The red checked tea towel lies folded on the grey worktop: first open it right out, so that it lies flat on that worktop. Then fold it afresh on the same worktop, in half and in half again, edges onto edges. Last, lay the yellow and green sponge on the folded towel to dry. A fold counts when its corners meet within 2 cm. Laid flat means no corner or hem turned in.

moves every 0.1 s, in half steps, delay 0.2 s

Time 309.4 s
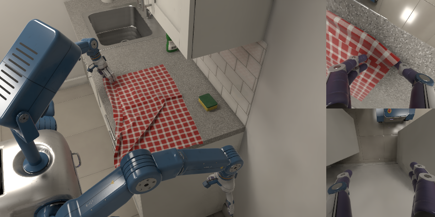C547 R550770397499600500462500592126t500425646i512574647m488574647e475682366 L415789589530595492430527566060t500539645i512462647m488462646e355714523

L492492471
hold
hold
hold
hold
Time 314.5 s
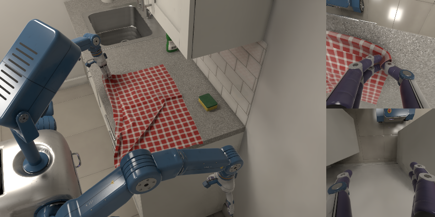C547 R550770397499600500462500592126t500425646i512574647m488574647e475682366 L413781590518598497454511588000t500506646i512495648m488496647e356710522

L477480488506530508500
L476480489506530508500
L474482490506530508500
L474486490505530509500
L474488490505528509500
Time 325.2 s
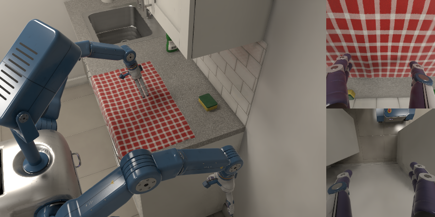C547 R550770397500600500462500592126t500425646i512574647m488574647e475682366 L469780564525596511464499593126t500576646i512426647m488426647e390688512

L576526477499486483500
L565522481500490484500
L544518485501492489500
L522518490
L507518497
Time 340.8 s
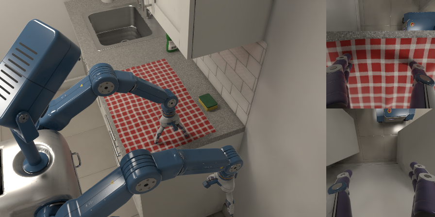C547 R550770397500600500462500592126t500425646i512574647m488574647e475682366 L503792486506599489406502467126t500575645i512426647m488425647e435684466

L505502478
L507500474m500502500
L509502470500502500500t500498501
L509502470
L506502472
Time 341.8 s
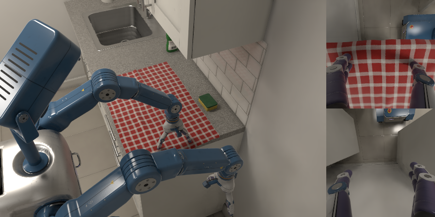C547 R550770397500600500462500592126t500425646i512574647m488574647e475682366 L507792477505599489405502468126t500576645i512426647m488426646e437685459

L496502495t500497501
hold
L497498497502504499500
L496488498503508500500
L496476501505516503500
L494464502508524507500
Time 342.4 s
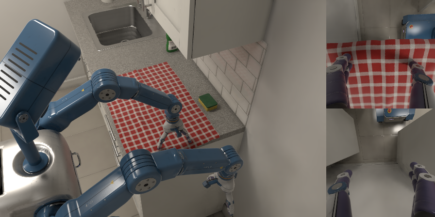C547 R550770397500600500462500592126t500425646i512574647m488574647e475682366 L507791477505599490405501470126t500574646i512426647m488426647e437685459

L494462499509530508500t500501499m500499500
L496472498509530508500t500502499
L495482497509532508500
L496488495508532507500
L496490495506532508500
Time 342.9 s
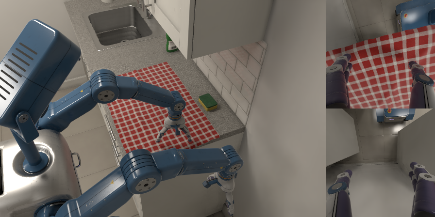C547 R550770397500600500462500592126t500425646i512574647m488574647e475682366 L507785478497600497400496494126t500575646i512426647m488425647e437684456

L496492495506532508500
L493492495505530509500
L495492494503530507500
L495494494503532507500
L495494497503532507500
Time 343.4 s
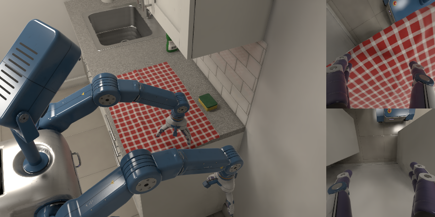C547 R550770397500600500462500592126t500425646i512574647m488574647e475682366 L507783478490599504403489521126t500575645i512426647m488425647e439686453

L495494497502532509500
L493494495502532509500
L495496494502532509500
L495496494500532510500
L495496497500532510500
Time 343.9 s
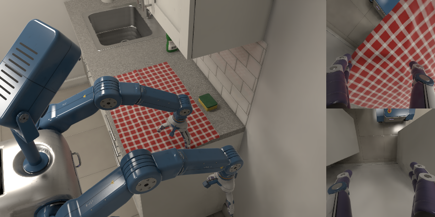C547 R550770397500600500462500592126t500425646i512574647m488574647e475682366 L506782477484598510414481547126t500575645i512426647m488425647e440688451

L495496497502532512500
L493498495502532512500
L495500494500534513500
L497504493498536514500
L495510491498536514500
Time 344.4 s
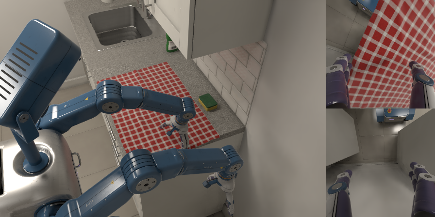C547 R550770397500600500462500592126t500425646i512574647m488574647e475682366 L506782477478596516433473569126t500575645i512426647m488425647e442691449

L495514491497536515500
L492518491497534515500
L491522492497528513500
L489524493498520510500
L489530496498514507500
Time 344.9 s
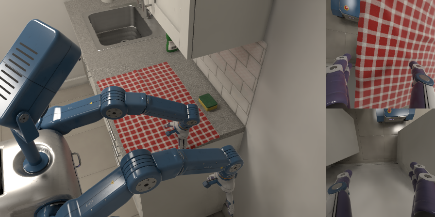C547 R550770397500600500462500592126t500425646i512574647m488574647e475682366 L507786476471593522460467585126t500575645i512426647m488425647e445698448

L489536496501508504500
L487540497501504502500
L488534494
L488522494
L489510496
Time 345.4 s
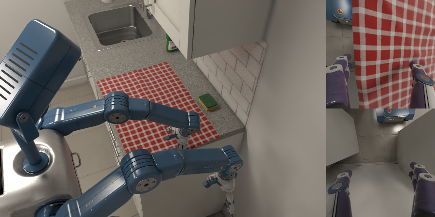C547 R550770397500600500462500592126t500425646i512574647m488574647e475682366 L506795476469592524467466588126t500575645i512426647m488425647e448704449

hold
hold
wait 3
L486498496
hold
hold
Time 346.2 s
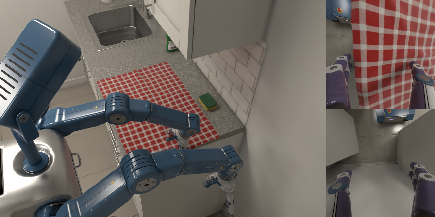C547 R550770397500600500462500592126t500425646i512574647m488574647e475682366 L507796476470592524466466588126t500575645i512426647m488425647e448705449

hold
L486504496t500490500i500511500m500511500
L486506496t500488500i500512500m500513500
Lt500489500i500511500
L486502496500502503500t500492499i500510499m500509499
Lt500493500i500511500m500510500
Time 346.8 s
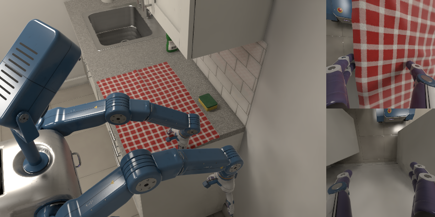C547 R550770397499600500462500592126t500425646i512574647m488574647e475682366 L507796476470592524466466588109t500564646i512438647m488438647e448705449

L483502495t500494500i500510500m500511500
Lt500494500i500505500m500504500
Lt500493500i500503500m500504500
Lt500501500i500502500
Lt500496501i500508500m500507500
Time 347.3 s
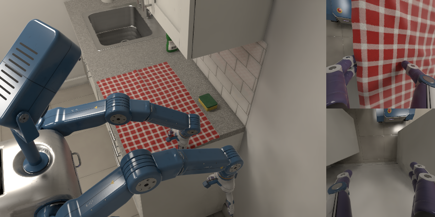C547 R550770397500600500462500592126t500425646i512574647m488574647e475682366 L507796476470592524467466588089t500554646i512449647m488448647e448705449

Lt500498500i500501500m500501500
Lt500495500i500503500m500503500
Lt500489500i500507500m500507500
Lt500499500i500498500m500499500
hold
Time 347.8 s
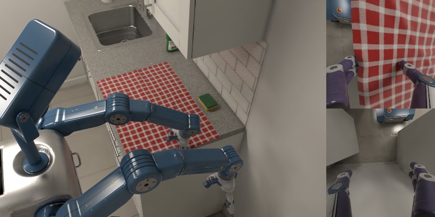C547 R550770397500600500462500592126t500425646i512574647m488574647e475682366 L507796476470592524467466588079t500549646i512454647m488453647e448705449

Li500494500m500495500
Li500497499
Li500499500m500499500
L485500497
L486494496
L485486494
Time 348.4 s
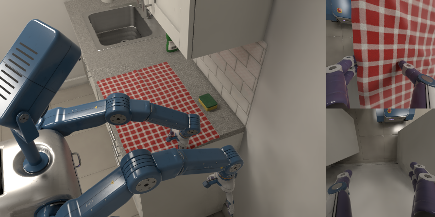C547 R550770397500600500462500592126t500425646i512574647m488574647e475682366 L507796476470592524467466588083t500550646i512450647m488450647e448705449

L485480494
L483476495
L483474495
L482478494
L482484494
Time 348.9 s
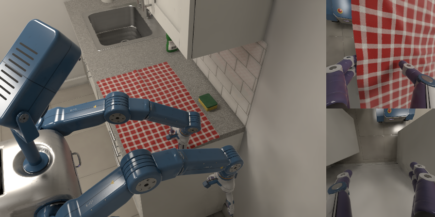C547 R550770397499600500462500592126t500425646i512574647m488574647e475682366 L507791476470592524467466588083t500550646i512450647m488450647e447702448

L485490497
L486496496
hold
L486502496
hold
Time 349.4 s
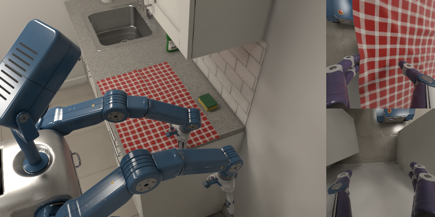C547 R550770397499600500462500592126t500425646i512574647m488574647e475682366 L507787476470592524467466588083t500550646i512450647m488450647e446701448

Lt500489500i500510500m500510500
Lt500488500i500511500m500511500
Li500511500m500511500
Li500512500m500512500
L486500496t500497500i500505500m500505500
Lt500496500i500505500m500505500
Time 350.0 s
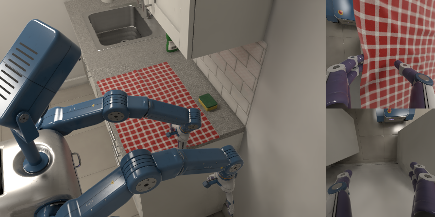C547 R550770397500600500462500592126t500425646i512574647m488574647e475682366 L507787476470592524467466588060t500539646i512462647m488462647e446701448

Lt500495500i500504500m500504500
Lt500498499i500501499m500501499
Lt500495499i500504499m500505499
Lt500498500i500502500m500501500
Lt500495499i500504500m500504500
Lt500499500i500500501m500499500
hold
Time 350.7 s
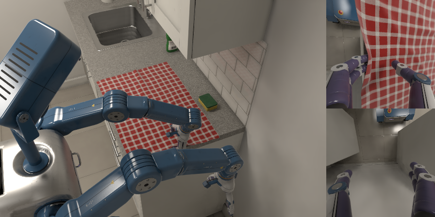C547 R550770397500600500462500592126t500425646i512574647m488574647e475682366 L507787476470592524467466588044t500531645i512470646m488470647e446701448

Lt500501500i500499500m500499500
hold
Lt500501500
hold
hold
hold
hold
L483502495
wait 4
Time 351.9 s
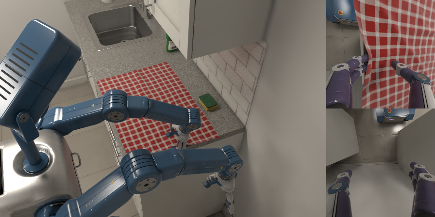C547 R550770397499600500462500592126t500425646i512574647m488574647e475682366 L507787476470592524467466588046t500532645i512469647m488469647e446700448

hold
Lt500495500i500505500m500505500
hold
Li500505500m500505500
Lt500495500i500505500m500505500
Lt500496500i500505500m500505500
Lt500496500i500505500m500505500
Lt500496500i500505500m500505500
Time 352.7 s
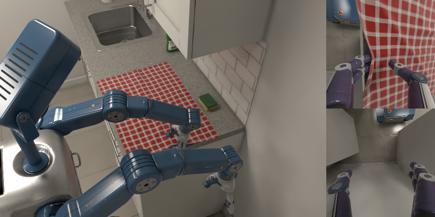C547 R550770397500600500462500592126t500425646i512574647m488574647e475682366 L507787476470592524467466588032t500525645i512476647m488476646e446700448

Lt500496500i500505500m500505500
Lt500496500i500505500m500505500
Lt500496500i500505500m500505500
Lt500496500i500505500m500505500
Lt500496500i500505500m500505500
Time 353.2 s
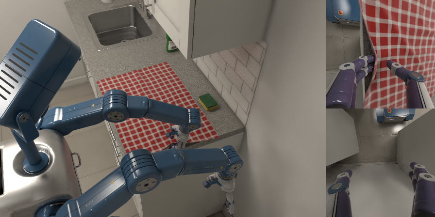C547 R550770397500600500462500592126t500425646i512574647m488574647e475682366 L507787476470592524467466588020t500519645i512483647m488483647e446700448

Lt500496500i500505500m500505500
Lt500496500i500505500m500505500
Lt500496500i500505500m500505500
Lt500496500i500505500m500505500
Lt500496500i500505500m500505500
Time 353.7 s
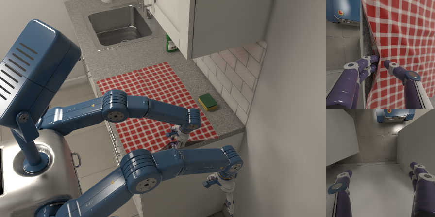C547 R550770397500600500462500592126t500425646i512574647m488574647e475682366 L507787476470592524467466588007t500514645i512490647m488490647e446700448

Lt500496500i500506500m500505500
Lt500496500i500506500m500505500
Lt500496501i500506500m500505500
L486502496497500500500t500495500m500505499
L488502494496500498500t500494499m500505499
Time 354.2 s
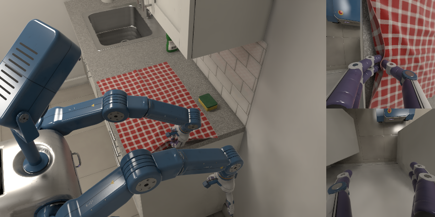C547 R550770397500600500462500592126t500425646i512574647m488574647e475682366 L507787476470592524467466588000t500510646i512495648m488495647e446700448

L491502495495500497500i500506497m500504498
L491502492495500497500t500489495i500511495m500509496
L491500492495500497500t500483491i500516492m500514493
L494500492496500495500t500481490i500517492m500515493
L494500492496500495500
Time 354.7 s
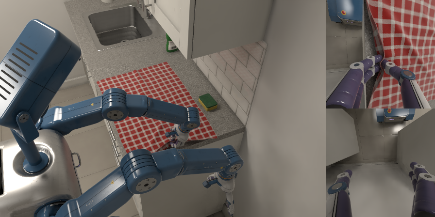C547 R550770397499600500462500592126t500425646i512574647m488574647e475682366 L507788475472594521466470589000t500508646i512497648m488497647e446699448

L492502493493500495500
L494500492493502495500
L495500494493502495500
L497500493
L495502494496500495500
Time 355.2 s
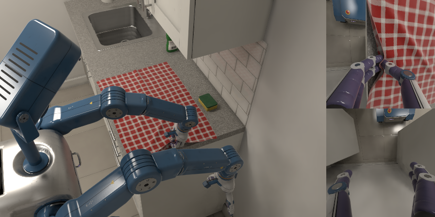C547 R550770397500600500462500592126t500425646i512574647m488574647e475682366 L507789474476596516465476590000t500508646i512498648m488497647e445697449

L494502492495500494500
L494500492493500495500
L494500492495500497500
L495500494495500497500
L495500494496500495500
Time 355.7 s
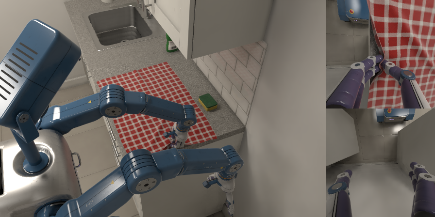C547 R550770397500600500462500592126t500425646i512574647m488574647e475682366 L507790473479597512463480591000t500508646i512498648m488498647e444695449

hold
hold
hold
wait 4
L493496501495502494500
L489492509493502488500
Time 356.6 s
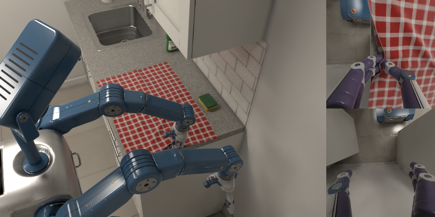C547 R550770397500600500462500592126t500425646i512574647m488574647e475682366 L508790473481598511463483591000t500508646i512498648m488498647e444694449

L485488520489500480500
L483486524487500477500
L481488528483500475500
L481492528480500478500
L481494531479500481500
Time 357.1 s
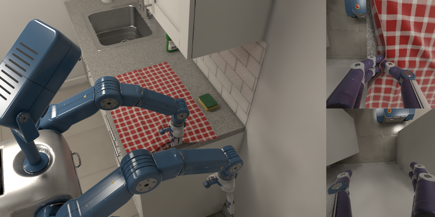C547 R550770397499600500462500592126t500425646i512574647m488574647e475682366 L506788477495600503461495592000t500508646i512498648m488498647e438685455

L482496532481500482500
L482496532483500485500
L480496532485500491500
L481496531489500493500
L483498529492500496500
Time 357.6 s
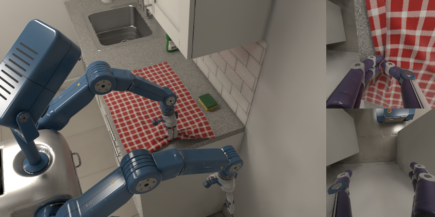C547 R550770397499600500462500592126t500425646i512574647m488574647e475682366 L503787485510598486462517591000t500508646i512498647m488498647e431680468

L483498529493500498500
L483498529496500498500
L484498525496500498500
L488498517
L492498509
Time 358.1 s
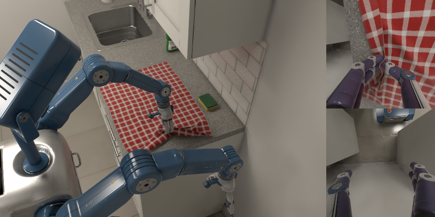C547 R550770397499600500462500592126t500425646i512574647m488574647e475682366 L499787493513597479463524590000t500508646i512498647m488498647e427681478

hold
hold
hold
L494490502
L492484506
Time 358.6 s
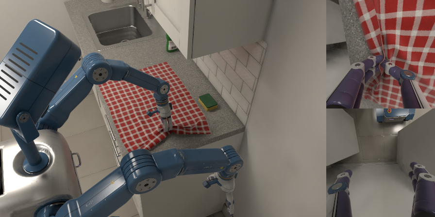C547 R550770397499600500462500592126t500425646i512574647m488574647e475682366 L498787495513597478463525589000t500508646i512498647m488498647e427681479

L490478513500500503500
L488476517
L486478521500500503500
L486484524
L486488527500500503500
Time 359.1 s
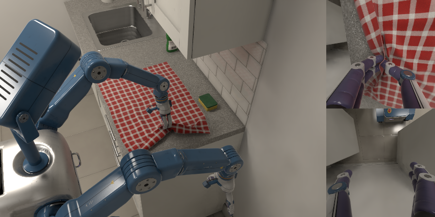C547 R550770397499600500462500592126t500425646i512574647m488574647e475682366 L497783498511597478463525590000t500508646i512498647m488498647e424680481

L484488528
L483492529
L481492531
L483496527
L485496520
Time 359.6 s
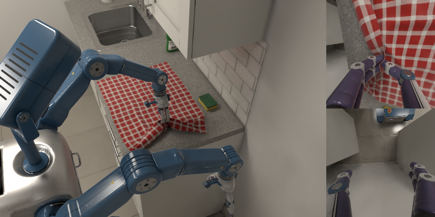C547 R550770397499600500462500592126t500425646i512574647m488574647e475682366 L494781505510597478463525589000t500508646i512498647m488498647e421681486

L489498512
hold
hold
hold
hold
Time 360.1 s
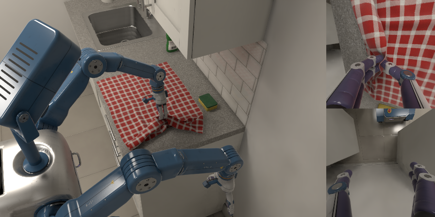C547 R550770397499600500462500592126t500425646i512574647m488574647e475682366 L493780509510597478463525589000t500508646i512498647m488498647e420681488

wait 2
L500498487501500502500
L506498472504500502500
L513500456508500504500
L519498444508500504500
L522500438508500504500
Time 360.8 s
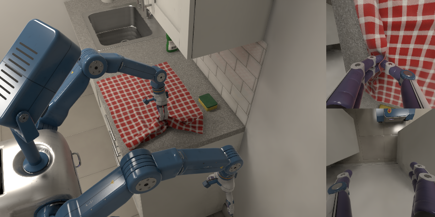C547 R550770398500600500462500592126t500425646i512574647m488574647e475682366 L494781506509597479463522590000t500508646i512498647m488498647e422680483

L522502438508500504500
L519506438508500504500
L521506440507500502500
L522506438508500501500
L521506437508500501500
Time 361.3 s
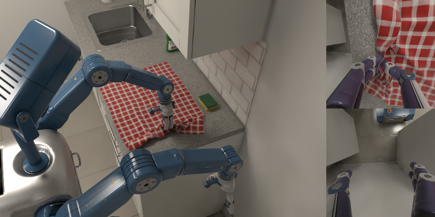C547 R550770397500600500462500592126t500425646i512574647m488574647e475682366 L500782491505599487462513592000t500508646i512498647m488498647e430679468

L521508437507500502500
L521510440
L522510438
L519510441
L515508449
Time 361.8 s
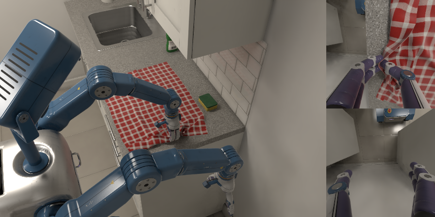C547 R550770397500600500462500592126t500425646i512574647m488574647e475682366 L506785476503600494462507592000t500508646i512498647m488498647e436682454

L508504462
L502500478
hold
hold
L496498498
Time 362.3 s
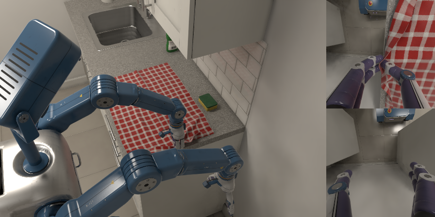C547 R550770397500600500462500592126t500425646i512574647m488574647e475682366 L510787467503600493462507592000t500508646i512498647m488498647e438684449

hold
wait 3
L496498495500500500500
hold
hold
L491486502502498499500
